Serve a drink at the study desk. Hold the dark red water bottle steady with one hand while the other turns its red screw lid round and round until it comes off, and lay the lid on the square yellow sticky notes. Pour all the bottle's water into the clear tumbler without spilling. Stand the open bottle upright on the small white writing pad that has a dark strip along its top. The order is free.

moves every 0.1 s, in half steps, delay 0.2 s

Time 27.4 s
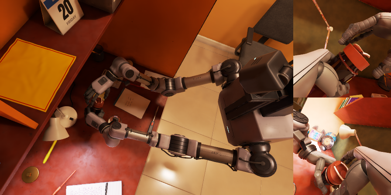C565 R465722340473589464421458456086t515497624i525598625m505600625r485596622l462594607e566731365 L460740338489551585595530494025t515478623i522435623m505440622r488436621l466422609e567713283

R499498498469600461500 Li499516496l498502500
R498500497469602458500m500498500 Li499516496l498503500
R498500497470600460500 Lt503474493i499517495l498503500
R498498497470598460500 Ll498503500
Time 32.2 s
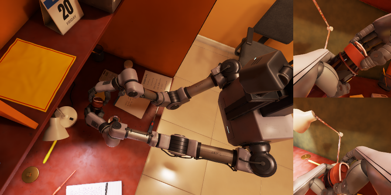C565 R466721338474585455404474508053t514516624i524583626m505585625r487577622l466577610e569733353 L459741338489551585595530494026t516478623i522434624m505440622r488436620l466423608e567713283

R498500504523416545500 Li500515496r499503499l496503500
R497500505523414545500 Li500515496r499503499l496503500
R497500505525416544500 Li499516496r499503499l496503500
R495500504525416544500 Li499517496r499503499l496503500
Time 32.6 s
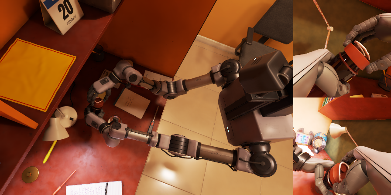C565 R466722339473585455431451447053t516516624i524583625m505584625r487577622l466577610e565731370 L459741338489551585595530494026t516478623i522434624m505440622r488436620l466424608e567713283

R495500504522418544500 Li499516496r499503499l496503500
R495500504522418544500 Li500516496r499503499l496504501
R496500501520428538500t502539488 Li499517496r499503499l496504501
R497500500517446528500 Li499517496r499503499l495503500
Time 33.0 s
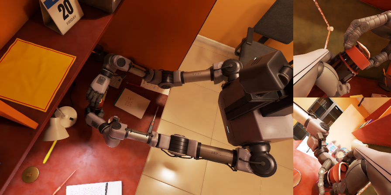C565 R466722340473585455490451414053t516516624i524583625m505584625r487577622l466577610e555714377 L459741338489551585595530494026t516478623i522434624m505440622r488436620l466424608e567713283

R499500498512460521500 Li500516496r499503499l495502500
R501498502507474512500 Li499516496r499503499l495502500
R502494503 Li500515496r499503499l495503500
R502492503r500494499 Li499517496r499503499l495503500
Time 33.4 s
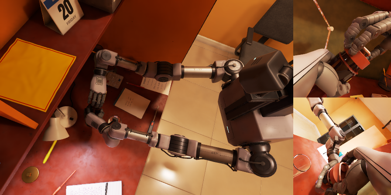C565 R465722340473585454525460412053t515516624i524583625m505585625r487577622l466577610e548693376 L459740338489551585595530494026t516478623i522434624m505440622r488436620l466423608e567713283

R502492503 Li499518495r499503499l495503500
Li499517496r499503499l495503500
R500496503t505539487r500497500 Li499517496r499503499l495503500
Li499516496r499503499l495503500
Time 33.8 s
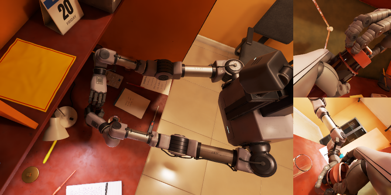C565 R466721340474585454526460412053t514516624i524583625m505584625r487575621l466577610e548693376 L460740338489551585595530494026t516478623i522434624m505440622r488436620l466424608e567713283

Li499518495r499503499l495503500
R500498500 Li499518495r499503499l495503500
R501490504r500498500 Li499517495r499503499l495504500
R503480510 Li499516496r499503499l495504500
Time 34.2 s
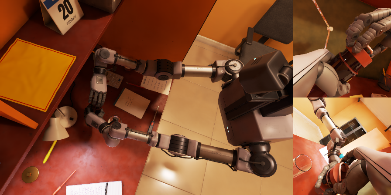C565 R466720340474585454526460412053t514516624i524583625m505584625r487576622l466577610e548693376 L460740338489551585595530494026t516478623i522434624m505440622r488436620l466424608e567713283

R505478519500510497500 Li500516496r499503499l495504501
R506482526501520494500 Li499517496r499503499l495503501
R504496525503526490500 Li499517495r499503499l495503500
R498508520501530489500 Li499517495r499503499l494502500
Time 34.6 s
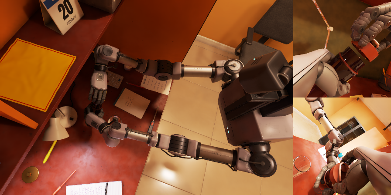C565 R467716344472586456519460410053t514516624i524583625m505584625r487576622l466577610e550700379 L459740338489551585595530494026t516478623i522434624m505440622r488436620l466424609e567713283

R494514518500534487500 L499502493499498506500r499503499l494503500
R495516517500536487500 L503506485500496510500i499516496r499503499l495503500
R497516518501534489500 L509514473500494516500i499516496r499503499l495503500
R497516518501534489500 L512516460500490523500i499516496r499503499l495503500
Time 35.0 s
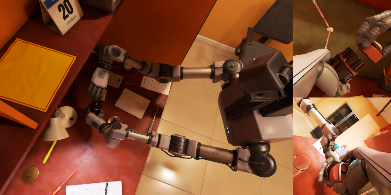C565 R466718349470589464493461408053t514516624i524583625m505584625r487576622l466577610e554711380 L460741336486550585594534495025t516478623i522435624m505440622r488436620l466423608e569716283

R494516518501534489500 L514520448501486530500i499516496r499503499l495503500
R494518518501536489500 L517522441502486534500i499517496r499503499l495503500
R494520518503536488500 L518526439503486536500i499517496r499503499l495503500
R494520518503534488500 L517524441503486536500i499517495r499503499l495504500
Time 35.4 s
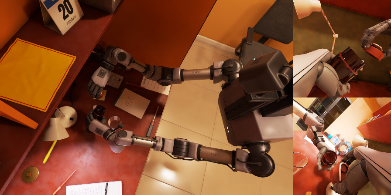C565 R465722353470591472467463413053t514516624i524583625m505584625r487576622l466577610e558719380 L462745326469545584586552503026t516478623i522434624m505440622r488436620l466424608e577731280

R492522519501534489500 L514524448501488533500i499517495r499503499l495504500
R494528518501534489500 L509524454501488530500i499517495r499503499l495503500
R494530518501534489500 L507520467502492522500i499516496r499503499l494503501
R494534518503536488500 L504512476501494514500i499516496r499503499l494503501
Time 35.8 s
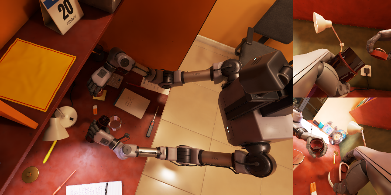C565 R464728358473595481441469426053t514516624i524583625m505584625r487576622l466577610e561724378 L464751314450534580569572513025t516478623i522435624m505440622r488436620l466424608e583739272

R492536519503536488500t506539488r500498499 L501502489i499516496r499503499l494503500
R491540517503534488500 L499500496i499517496r499503499l494502500
R492540516504534489500 Li499517496r499503499l494503500
R494540518503534488500t505540487i498475496r500497500 Li499517495r499503499l494503500
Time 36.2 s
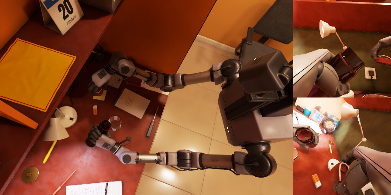C565 R463735361478597488423475441053t515516624i524583625m505584625r487576622l466577610e563728375 L465751312447531579565575514026t516478623i522434624m505440622r488436620l466424608e584740269

R494542518501534489500 Li499518495r499502499l494503500
R492544519501534489500 Li499518495r499502499l494503500
R492548516503536488500r500500499 Li499516496r499502499l494503500
R492548516504536489500 Li500516496r499502499l494503500
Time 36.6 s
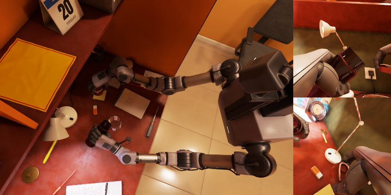C565 R462744366484599494409483462053t516516624i524583625m505584625r487575622l466577610e565730371 L465751312448531579565574514026t516478623i522435624m505440622r488436620l466424608e584740269

R492550519504534489500t504539487r500498500 Li499516496r499502500l494503500
R493550521503534488500r500495500 Lr499502500l494503500
R493548521501534489500 Lr499502499l494503500
R492550519501532489500r500499500 Li499517495r499503499l494503501
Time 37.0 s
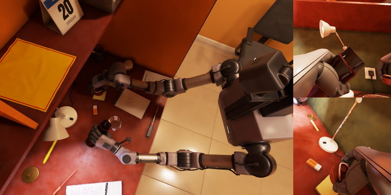C565 R461756370494600499401494490053t516516624i524583625m505584625r487575622l466577610e565730368 L465751312448531579565574514026t516478623i522434624m505440622r488436620l466424608e584740269

R491552515504526492500r500501500 Li499517495r499503499l494503501
R493554511503518495500 Li499517496r499502500l494503500
R495550504500510497500r500497499 Li499516496r499502499l494502500
R498542501 Li499516496r499503499l494503500
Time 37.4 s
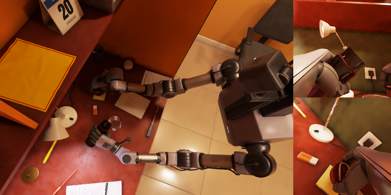C565 R459766373499600500400499506053t516516624i524583625m505584625r487576622l466577610e564729366 L465751312448531579565574514026t516478623i522435624m505440622r488436620l466424608e584740269

R498528501 Li499517495r499503499l494503500
R500520500 Li499517495r499502499l494503500
R500512500 Lr499502499l494503500
Li499516496r499502500l494503500
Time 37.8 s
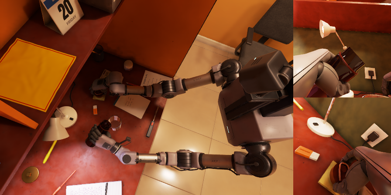C565 R459773373500600500400500508053t516516624i524583625m505584625r487576621l466577610e564729366 L465751312448531579565574514025t516478623i522435624m505440622r488436620l466424608e584740269

Li500516496r499502500l494503500
Li500516496r499502499l494503500
Rt502532491i499480497m500487497 L500500500498500501500i499516496r499503499l494503500
R500500500500502500500t501513498i499492499m500495499r500499500 L500502500497502505500i499517496r499503499l494503500
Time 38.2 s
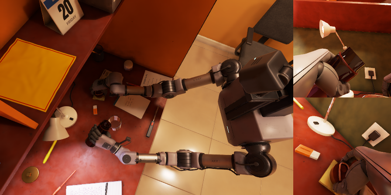C565 R459773373500600500400500508053t516516624i524583625m505584625r487576621l466577610e564729366 L465751312448531579565574514026t516478623i522435624m505440622r488436620l466424608e584740269

Rt501500500i500501500m500501500r500501500 L503506500493502508500i499517496r499502500l494503501
Rt501500500l500501500 L503506500490502510500i499517495r499502500l494503501
Rt501500500i500501500m500501500r500501500l500502500 L506508501490502513500i499518495r499502499l494503500
Rt500501500m500501500r500501500 L506506501488504517500i499518495r499503499l494502500
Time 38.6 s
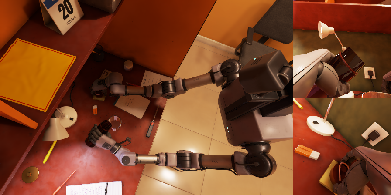C565 R459773373500600500400500509057t516514624i524585625m505586625r487576621l466577610e564729366 L465752312447531579562578510026t516478623i522434624m505440622r488436620l466424608e583740268

R500500500t500498500i500502500m500502500r500503500l499503500 L504504502482504522500i499516496r499503499l494503500
R500490500t499494500i501506500m500506500r499508500l499507500 L504498505479502522500i500516496r499502499l494503500
R498474501t499488500i501510500m500508500r499512500 L504496505479502519500t502474494i499517496r499502499l494503500
R500452500500498500500t500488500i501510500m500510500r499513500l499507499 L505496506481502518500i499517495r499502499l494503500
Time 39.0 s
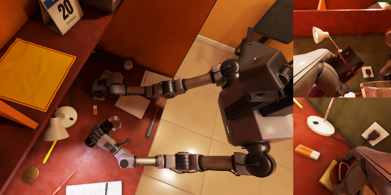C565 R459773373500600500400500509062t516511624i524588625m505589625r486580621l465582610e564729366 L466753312444532576550587500026t516478623i522435624m505440622r488436620l466424608e581738266

R502434496t500489500i501509500m500510500r499512500l499507498 L501496504484500518500i499517495r499502500l494503500
R516426482498494504500t500492500i501507500m500508500r499509500l498507498 L500494503487500516500t503466489i498524493m500507499l501505501
R534422465496486508500i500503500m500504500l499505498 L500494500489500512500
R554426452493482511500i500499500m500501500l499504498 L503494500489500509500
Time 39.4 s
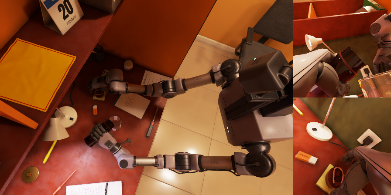C565 R460760372498600500400498507090t515497624i526602625m505602626r485596622l462592608e564729365 L467753313440534573539592490024t516478622i522435624m505442622r488436620l466424608e580737266

R557426447492480512500i500498500m500499500 L503496500491500507500i498525492m500505498r500502500
R556430448492480512500i500498500m500498500l499504498 L501494502492500509500
R545436454493482511500i500498500m500497500 L498494501493500508500
R534452465495486507500i500498500m500497500 L498494501493500508500t503464488r500503499
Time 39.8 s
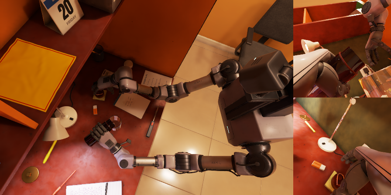C565 R473743360488599493401488492091t515495624i525599626m505601625r485598622l462593608e571737361 L467752313437534570532593483024t516479622i522436624m505444622r488437621l466425609e580737266

R523470477495492504500 L498494501492500506500
R510486490 L500494503492500506500
R502496496 L501494502493500508500
R499500498500498500500 L501496502493500508500
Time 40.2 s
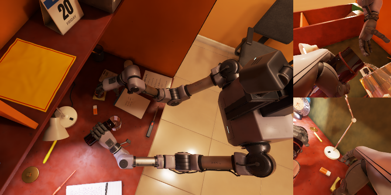C565 R477737356486598491402484488089t515495624i525598626m505599625r485598622l462593608e573738358 L467751314436534569528594479023t516478622i522436624m505445622r488437620l466425609e580737266

L500496500492500506500
L501496502492500506500
L501496502492500506500
L501494502493500508500
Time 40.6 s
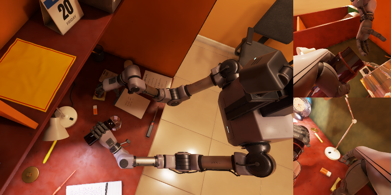C565 R477737356486598490402484487089t515495624i525598626m505599625r485598622l462593608e573738358 L467750314434534567523594474023t515479622i522436624m505445622r488438620l466425609e581738266

L501494502493500508500
L503496500492500506500
L503496500494500505500
L501494502493500508500
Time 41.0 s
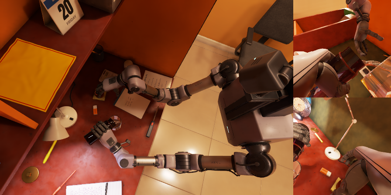C565 R477737356486598490402484487089t515495624i525598626m505599625r485598622l462593608e573738358 L468749314432534565518594470023t515479622i522436624m505445622r488438620l466425609e581738266

L501494502492500509500
L502492503492500509500
L504492505490500510500
L505490506489500512500
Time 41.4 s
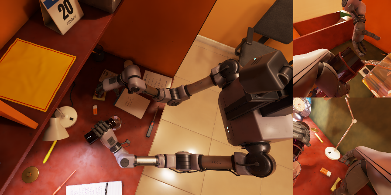C565 R476737356486598490402484487089t515495624i525598626m505599625r485598622l462593608e573738358 L468748314430533563512593465023t515479622i522436624m505445622r488438620l466425609e582739267

L505490506487500513500
L505490506487500513500
L507490505486500514500
L507488505486500514500
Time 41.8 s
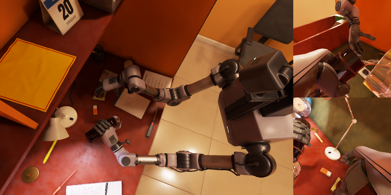C565 R477737356486598490402484487089t515495624i525598626m505599625r485598622l462593608e573738358 L469746315427532560504590457023t515479622i522436624m505445622r488438620l466425609e583739268

L507490505484500515500
L507490505486500514500
L505492506489500512500
L504494505492502509500
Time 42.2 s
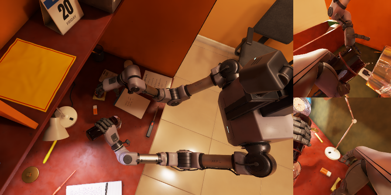C565 R477737356486598490402484487089t515495624i525598626m505599625r485598622l462593608e573738358 L471743316424530557494585447023t515479622i522436624m505445622r488438620l466425609e584741269

L502496503495502507500
L501498502
hold
hold
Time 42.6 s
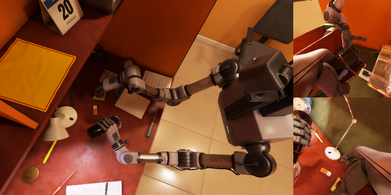C565 R477737356486598490402484487089t515495624i525598626m505599625r485598622l462593608e573738358 L471742317423529556490582444023t515479622i522436624m505445622r488438620l466425609e584741270

hold
hold
hold
hold
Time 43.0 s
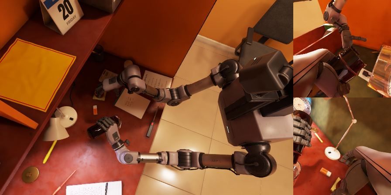C565 R477737356486598490402484487089t515495624i525598626m505599625r485598622l462593608e573738358 L471742317423529556490582444023t515479622i522436624m505445622r488438620l466425609e584741270

L498500497503498498500
L496500495505498493500
L494504492513500487500
L491506492518500481500
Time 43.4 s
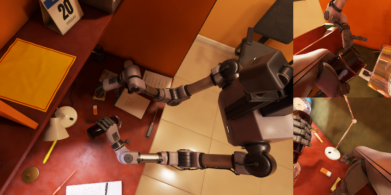C565 R477737356486598490402484487089t515495624i525598626m505599625r485598622l462593608e573738358 L471743317423530556492584446023t515479622i522436624m505445622r488438620l466425609e584741270

L488510489523500477500
L488512489526500474500
L490512490524500473500
L490510490526500472500
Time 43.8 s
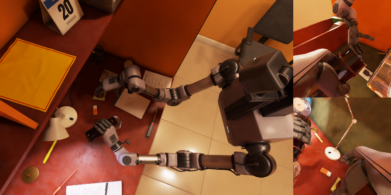C565 R477737356486598490402484487089t515495624i525598626m505599625r485598622l462593608e573738358 L469745315428532561506591459023t515479622i522436624m505445622r488438620l466425609e583739268

L491504492524500473500
L492502493526498472500
L495500497527498473500
L498500497524500473500
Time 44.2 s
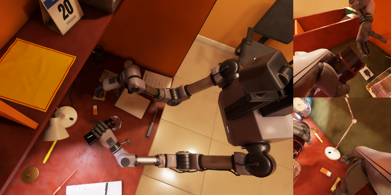C565 R476737356486598490402484487089t515495624i525598626m505599625r485598622l462593608e573738358 L467746313435534568526594477023t515479622i522436624m505445622r488438620l466425609e582739267

L500494497523504471500
L505488496520506471500
L513480497518508471500
L520474499518510468500
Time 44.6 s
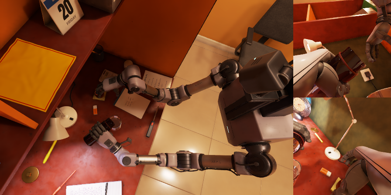C565 R476737356486598490402484487089t515495624i525598626m505599625r485598622l462593608e573738358 L468745313444535575545589492023t515479622i522436624m505445622r488438620l466425609e584741268

L523472500518512468500
L522474498518512468500
L520474497516512469500
L523474500516512469500
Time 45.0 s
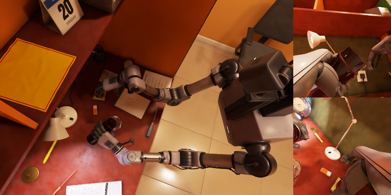C565 R477737356486598490402484487089t515495624i525598626m505599625r485598622l462593608e573738358 L473740313459536584564577498023t515479622i522436624m505445622r488438620l466425609e588743271

L522474503518514468500
L522476503518514468500
L521476501516512469500
L523476500516512469500
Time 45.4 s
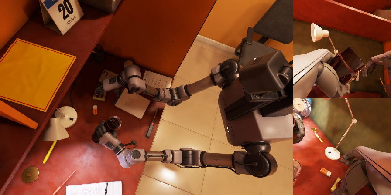C565 R477737356486598490402484487089t515495624i525598626m505599625r485598622l462593608e573738358 L478734313475533591580560500023t515478622i522436624m505445622r488438620l466425609e589744272

L523476500518514468500
L522478498518514468500
L522476498518512471500
L522474498516512469500
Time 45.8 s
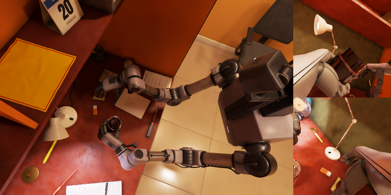C565 R477737356486598490402484487089t515495624i525598626m505599625r485598622l462593608e573738358 L484729313491525596592540498023t515478622i522436624m505445622r488438620l466425609e589745272

L523476500516514469500
L521476501516514469500
L521478501516512472500
L518480501514512473500
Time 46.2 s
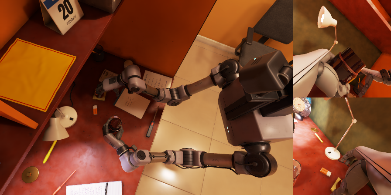C565 R477737356486598490402484487089t515495624i525598626m505599625r485598622l462593608e573738358 L489724313504514599598519493023t515478622i522436624m505445622r488438620l466425609e589745272

L513486500511508481500
L507488499507504489500
hold
hold
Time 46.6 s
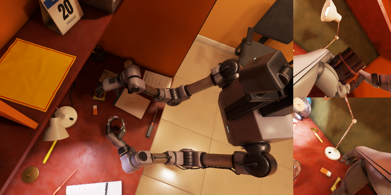C565 R477737356486598490402484487089t515495624i525598626m505599625r485598622l462593608e573738358 L492720313511504599599506489023t515478622i522436624m505445622r488438620l466425609e589745271

L500500500500502500500
hold
hold
hold
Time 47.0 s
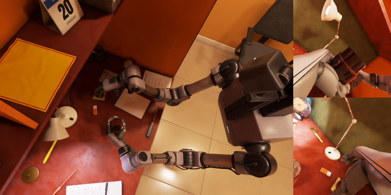C565 R477737356486598490402484487089t515495624i525598626m505599625r485598622l462593608e573738358 L492720313512504599599505488023t515478622i522436624m505445622r488438620l466425609e589745271

B499500498
B493500488
B483499471
B472498453
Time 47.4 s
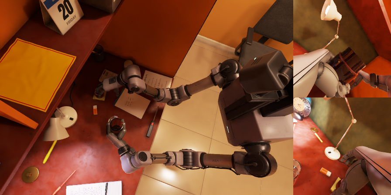C565 R477737357485598490402484488089t515495624i525598626m505599625r485598622l462593608e575738359 L493719315513504599599505486023t515478622i522436624m505445622r488438620l466425609e589745271

B466498442
B463498438
B466498443
B473498455
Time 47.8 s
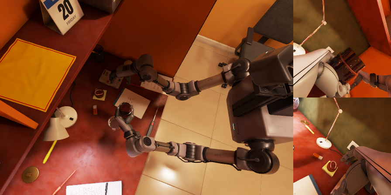C565 R500737386484598493401484503089t515495624i525598626m505599625r485598622l462593608e595738371 L508720342529504596596505471023t515478622i522436624m505445622r488438620l466425609e596745283

B483499471
hold
hold
hold
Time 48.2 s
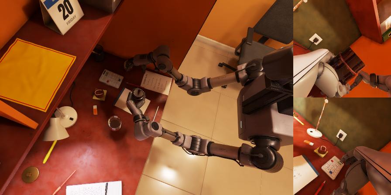C565 R516738400484598494402484513089t515495624i525598626m505599625r485598622l462593608e609738377 L520720356538504593593505462023t515478622i522436624m505445622r488438620l466425609e601745289

hold
hold
hold
hold
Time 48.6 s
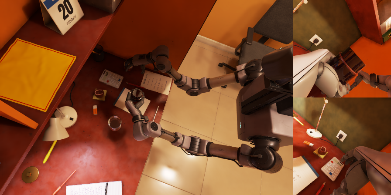C565 R514737400484599494402484512089t515495624i525598626m505599625r485598622l462593608e608738377 L518720355537504593593505463023t515478622i522436624m505445622r488438620l466425609e601745288

hold
hold
hold
hold
